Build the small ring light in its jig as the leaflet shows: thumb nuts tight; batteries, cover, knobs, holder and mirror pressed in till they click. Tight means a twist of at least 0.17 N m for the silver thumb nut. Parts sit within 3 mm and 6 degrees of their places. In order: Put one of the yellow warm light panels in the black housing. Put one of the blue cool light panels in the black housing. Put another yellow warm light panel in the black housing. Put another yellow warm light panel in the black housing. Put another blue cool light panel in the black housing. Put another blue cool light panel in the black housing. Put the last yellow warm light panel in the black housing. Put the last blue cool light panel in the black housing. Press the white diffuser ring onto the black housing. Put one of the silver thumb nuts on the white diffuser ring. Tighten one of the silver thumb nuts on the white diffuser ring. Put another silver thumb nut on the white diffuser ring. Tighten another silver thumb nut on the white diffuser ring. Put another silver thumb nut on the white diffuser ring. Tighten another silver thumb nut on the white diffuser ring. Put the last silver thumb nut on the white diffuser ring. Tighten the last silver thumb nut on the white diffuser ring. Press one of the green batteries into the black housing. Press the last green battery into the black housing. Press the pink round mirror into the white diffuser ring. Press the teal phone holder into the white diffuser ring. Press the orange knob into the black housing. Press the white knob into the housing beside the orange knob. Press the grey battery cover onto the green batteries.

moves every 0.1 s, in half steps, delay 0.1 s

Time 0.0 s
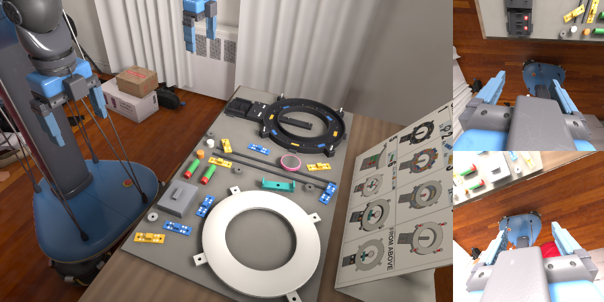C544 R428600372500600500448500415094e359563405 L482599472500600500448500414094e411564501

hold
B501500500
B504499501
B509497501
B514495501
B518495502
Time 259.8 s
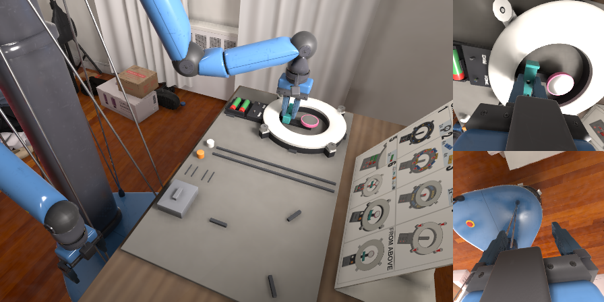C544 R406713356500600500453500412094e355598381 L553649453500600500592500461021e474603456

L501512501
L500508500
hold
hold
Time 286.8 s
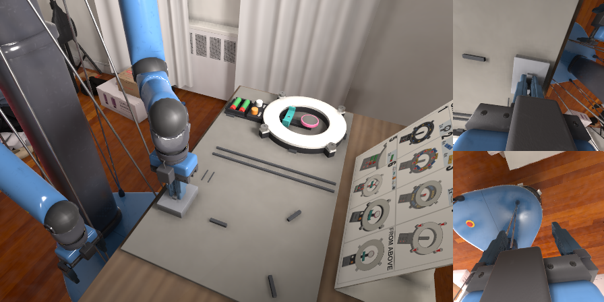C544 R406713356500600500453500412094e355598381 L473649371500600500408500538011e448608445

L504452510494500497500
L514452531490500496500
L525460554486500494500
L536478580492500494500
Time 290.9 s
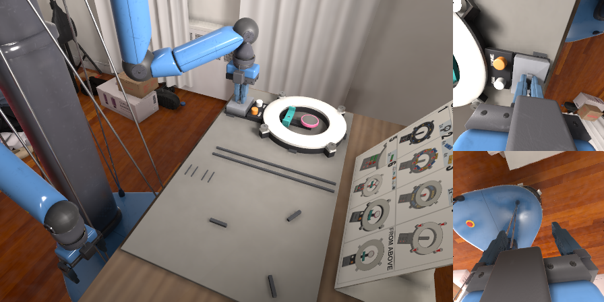C544 R406713356500600500453500412094e355598381 L514647470500600499408500538011e438608457

L503518500
hold
L503516500
L503512500
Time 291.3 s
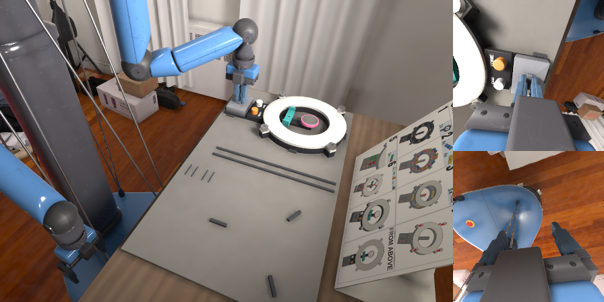C544 R406713356500600500453500412094e355598381 L514647470500600500408500538011e438608457

L503504500
L501500501
L501496501
hold
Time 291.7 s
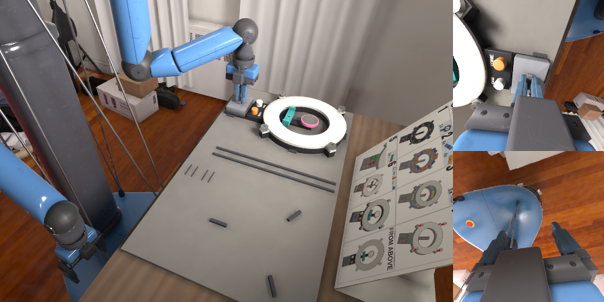C544 R406713356500600500453500412094e355598381 L514647470500600500408500538011e438608456

hold
L503498500
L503502500497500500515
L503502500497500500509
hold
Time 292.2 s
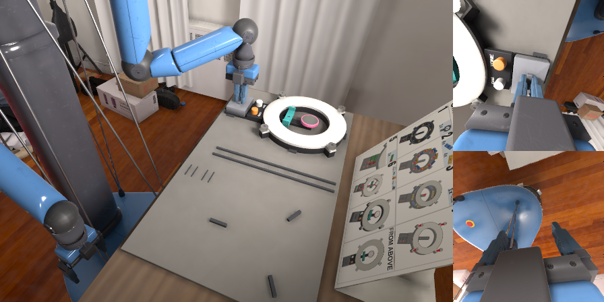C544 R406713356500600500453500412094e355598381 L514647470500600500408500538011e438608456

hold
hold
hold
hold
hold
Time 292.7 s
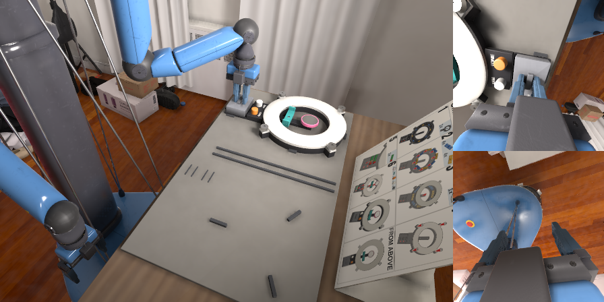C544 R406713356500600500453500412094e355598381 L514647470500600499408500538020e438608457

hold
L497490500
L497476500501500499500
L500462500502500493500
L501452501502500487540
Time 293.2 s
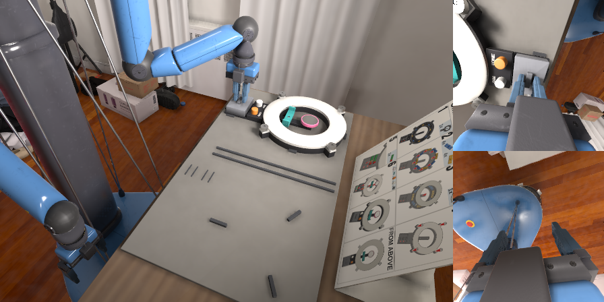C544 R406713356500600500453500412094e355598381 L514645470500600499408501538020e438608457

L500446500503500483500
L499442499505500482500
L500436500505500479500
L500434500503500477500
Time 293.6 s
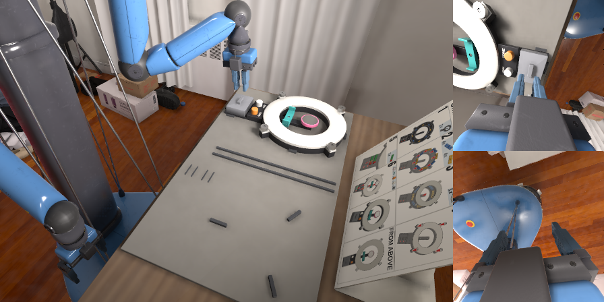C544 R406713356500600500453500412094e355598381 L514633470512599501408511538020e435608456

L500446500503500480500
L500464500502500487500
L500482500
L500494500501500499500
